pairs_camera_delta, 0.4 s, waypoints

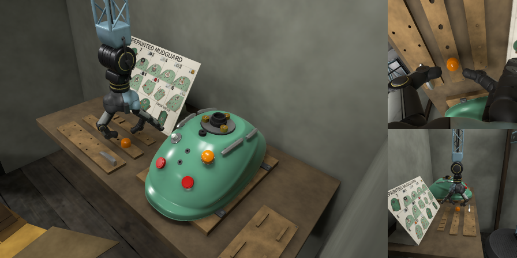R -243 18 942, -7 82 57, 88 -22 43, 44, tips 0 -35 158, 30 123 159, 0 32 160, -30 125 157. Base. Camera 626, 7 -82 -57

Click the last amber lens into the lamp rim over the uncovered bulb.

position x=+1 y=+32 z=+20 grip=-1 thumb thumb_x=+0 thumb_y=+0 thumb_z=+0 index index_x=+0 index_y=+3 index_z=-3 middle middle_x=+0 middle_y=+0 middle_z=+0 ring ring_x=+0 ring_y=+0 ring_z=+0 | base forward=+0 left=+0 turn_left=+0.0
